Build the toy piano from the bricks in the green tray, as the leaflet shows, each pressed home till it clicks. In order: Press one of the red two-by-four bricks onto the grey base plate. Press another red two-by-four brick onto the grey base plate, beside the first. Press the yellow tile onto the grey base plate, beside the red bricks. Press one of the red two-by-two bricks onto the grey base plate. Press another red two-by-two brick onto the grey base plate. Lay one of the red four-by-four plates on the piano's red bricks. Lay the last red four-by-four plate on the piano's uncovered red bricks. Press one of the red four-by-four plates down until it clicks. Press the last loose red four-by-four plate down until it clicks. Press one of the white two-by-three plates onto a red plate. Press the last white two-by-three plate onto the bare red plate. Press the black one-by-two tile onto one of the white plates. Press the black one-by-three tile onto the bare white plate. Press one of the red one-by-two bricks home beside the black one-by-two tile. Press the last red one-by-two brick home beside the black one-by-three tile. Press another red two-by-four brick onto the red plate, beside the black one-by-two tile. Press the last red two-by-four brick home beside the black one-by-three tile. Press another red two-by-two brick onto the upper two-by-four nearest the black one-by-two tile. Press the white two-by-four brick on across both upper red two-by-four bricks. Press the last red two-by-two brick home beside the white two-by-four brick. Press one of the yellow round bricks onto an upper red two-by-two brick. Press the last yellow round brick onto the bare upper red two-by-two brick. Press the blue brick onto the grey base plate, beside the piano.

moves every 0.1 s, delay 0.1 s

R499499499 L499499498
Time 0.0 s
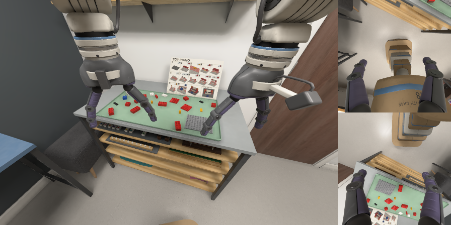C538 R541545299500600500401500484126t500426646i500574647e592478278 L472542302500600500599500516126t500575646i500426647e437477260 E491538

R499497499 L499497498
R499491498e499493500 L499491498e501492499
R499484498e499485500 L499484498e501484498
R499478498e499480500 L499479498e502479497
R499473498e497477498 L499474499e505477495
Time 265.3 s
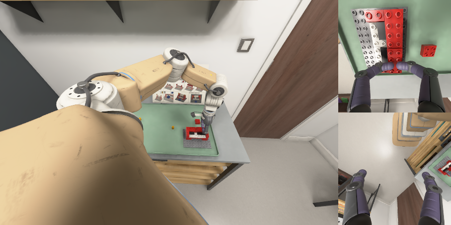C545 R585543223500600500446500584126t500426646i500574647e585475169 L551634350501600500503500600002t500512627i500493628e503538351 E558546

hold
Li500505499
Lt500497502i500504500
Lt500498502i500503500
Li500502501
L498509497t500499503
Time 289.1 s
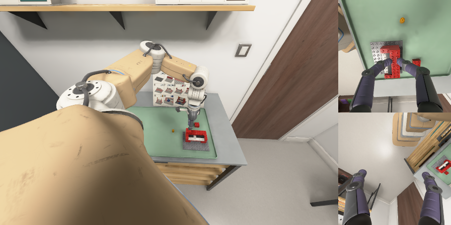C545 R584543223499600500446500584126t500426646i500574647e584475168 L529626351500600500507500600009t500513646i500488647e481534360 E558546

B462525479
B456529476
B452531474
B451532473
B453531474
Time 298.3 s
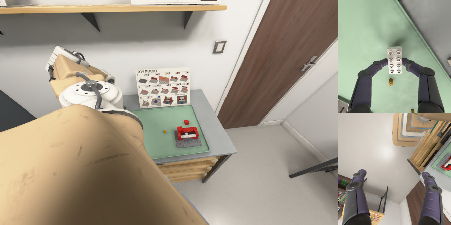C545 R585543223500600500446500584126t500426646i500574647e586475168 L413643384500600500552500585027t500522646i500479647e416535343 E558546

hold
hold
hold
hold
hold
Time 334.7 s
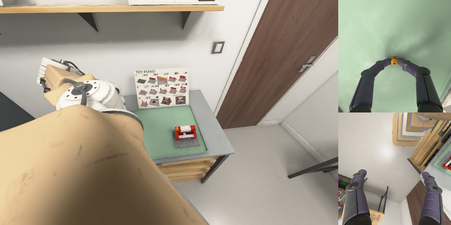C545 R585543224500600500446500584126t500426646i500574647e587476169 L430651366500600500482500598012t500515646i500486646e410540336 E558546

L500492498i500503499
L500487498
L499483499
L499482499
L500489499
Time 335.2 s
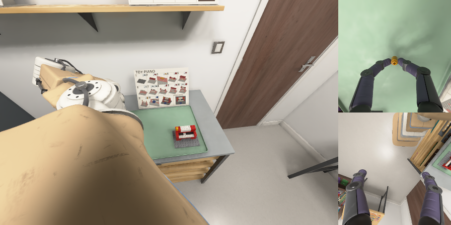C545 R585543223500600500446500584126t500426646i500574647e587476169 L430645366500600500482500598012t500515646i500486646e407537333 E558546

hold
L500498499
hold
L502497498
L513493497
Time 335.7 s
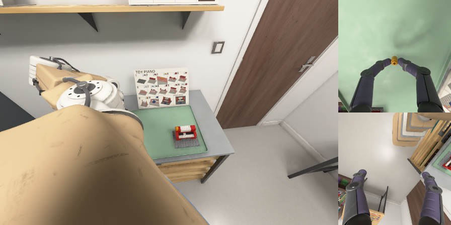C545 R585543224500600500446500584126t500426646i500574647e587476169 L430644366500600500482500598012t500515646i500486646e407537333 E558546

L526488496
L540484495500501500500e510503512
L550483494
L554484493
L554485493499501500500
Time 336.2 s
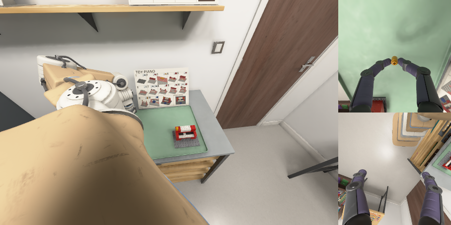C545 R585543224500600500446500584126t500426646i500574647e587476169 L449637365500600501483499599012t500515646i500486646e414537341 E558546

L556485493
L555486493499501499500
L556487493
L556487492
L556488493500501500500
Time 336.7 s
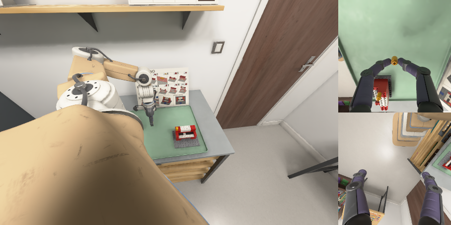C545 R585543223500600500446500584126t500426646i500574647e587476168 L480630362501600500484500599012t500515646i500486646e436535356 E558546

L555489493
Re499500502 L556490493500501499500e555492513
L556491492500501499500
L556492493
L557494493500501499500
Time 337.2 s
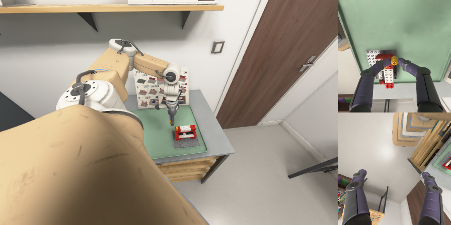C545 R585543223500600500446500584126t500426646i500574647e586475168 L513625358501600500486500599012t500515646i500486646e466532362 E558546

L556498493
L554502492500501499500
L543506494
L529509496
L515509497501501499500
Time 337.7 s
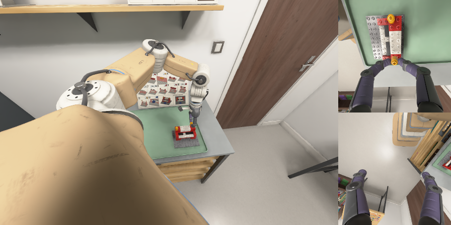C545 R585543223500600500446500584126t500426646i500574647e585475168 L537627356501600499487501599012t500515646i500486646e489534358 E558546

L505508498
L501504499
hold
L499499499500500500500
hold
hold
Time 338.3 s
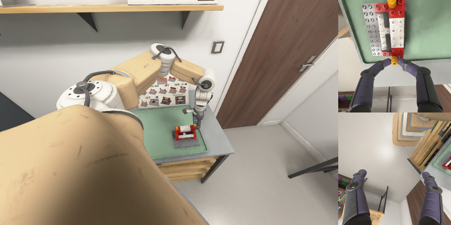C545 R585543223500600500446500584126t500426646i500574647e586475168 L540631356501600499488501599012t500515646i500486646e492536357 E558546

hold
hold
L498498499
hold
L498498499
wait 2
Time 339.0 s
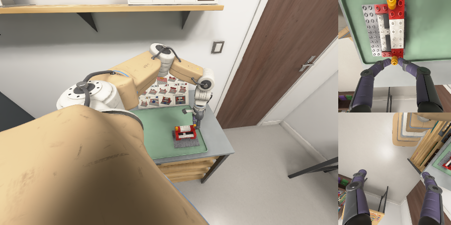C545 R585543223500600500446500584126t500426646i500574647e586475168 L539631356501600499488501599012t500515646i500486646e491536357 E558546

hold
L500500499
L501501499500500501500
L501502499
L500502498
L499501499
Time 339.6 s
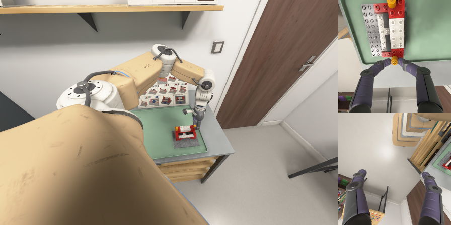C545 R585543223500600500446500584126t500426646i500574647e586475168 L540632356500600499488501599012t500515646i500486646e492536357 E558546

L499500499
L499500499
L499500499
hold
hold
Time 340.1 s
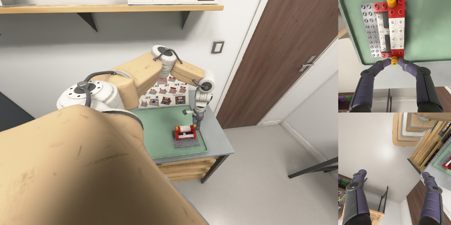C545 R585543223500600500446500584126t500426646i500574647e586475168 L540633356501600499488501599013t500514646i500485646e492537357 E558546

Li500502499
Lt500499500i500501500
Lt500501500i500499500
Lt500504500i500497500
Lt500505500i500495500
Li500496500
Li500498500
L500498498
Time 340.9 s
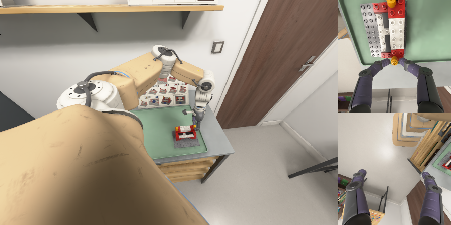C545 R585543223500600500446500584126t500426646i500574647e586475168 L540633356501600499488501599022t500520646i500481647e492537357 E558546

hold
hold
L499497499
L499491499
L499486499
L499484498501500500500
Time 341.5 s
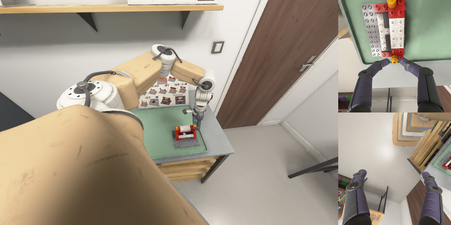C545 R585543223500600500446500584126t500426646i500574647e586475168 L540630356501600499488501599022t500520646i500481647e492535357 E558546

L500486495
L500491491
L500496487e506496498
Re501501502 L500499488
L501501492
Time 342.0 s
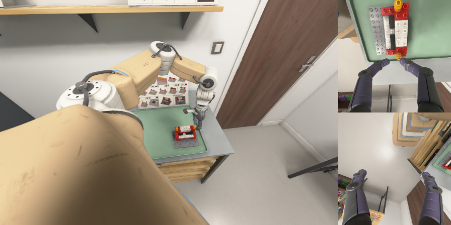C545 R585544223500600500446500584126t500426646i500574647e586476168 L540627352501600500488500599022t500520646i500481647e492534357 E558546

L500503495
R499498499 L499503498
L498505499
L499505499t500501500
L499504499
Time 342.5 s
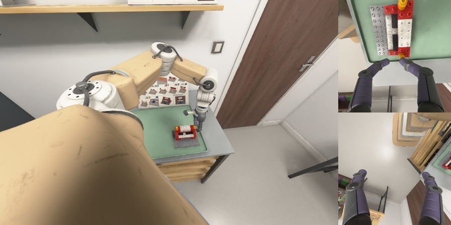C545 R585543223500600500446500584126t500426646i500574647e586476169 L541629351501600501488500599021t500519645i500481647e493535357 E558546

L499504498
Lt500502501
hold
L498504499t500502501
hold
L498503499t500503502
L498498498
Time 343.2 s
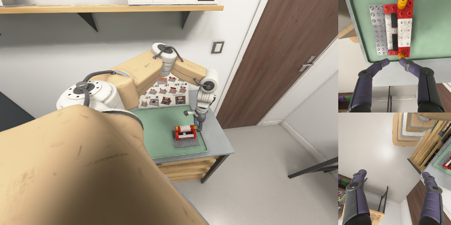C545 R585543224500600500446500584126t500426646i500574647e586476169 L541629351501600501488499599022t500519645i500481647e493535357 E558546

L498492498
Re500500500 L499483499e501487500
L499477499t500499500e500481500
L499482499t500499499
hold
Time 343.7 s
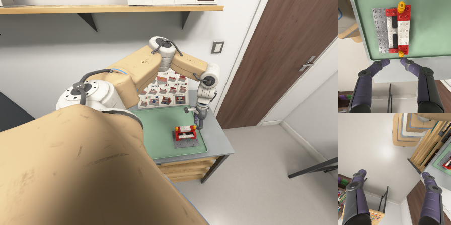C545 R585543223500600500446500584126t500426646i500574647e586476168 L540622351501600500488500599024t500521647i500481647e492530357 E558546

L499498499500500501500t500499499
hold
hold
B499500500
B492504500
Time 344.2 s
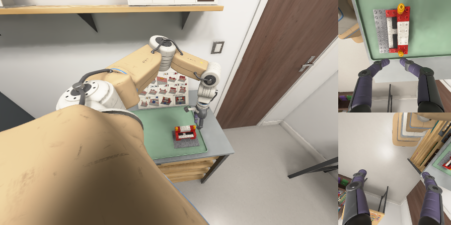C545 R585543223500600500446500584126t500426646i500574647e586476168 L540622351500600500488500599023t500520646i500481647e492530357 E558546

B479511501
B466516501
B459519502
B460519502
B468515501
